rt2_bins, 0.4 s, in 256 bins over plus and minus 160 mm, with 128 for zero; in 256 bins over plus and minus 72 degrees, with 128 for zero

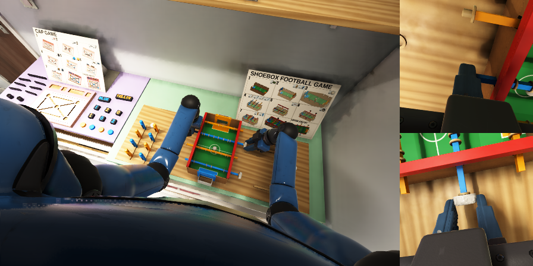R 512 -107 73, 1 48 -88, 100 -2 0, 29. L 516 181 70, 0 1 -100, -2 -100 -1, 0. Base. Camera 93 18 876, 46 13 -88, 28 -96 0

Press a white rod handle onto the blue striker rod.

0 126 122 128 128 128 128 255 128 135 138 128 128 128 255 128 128 128
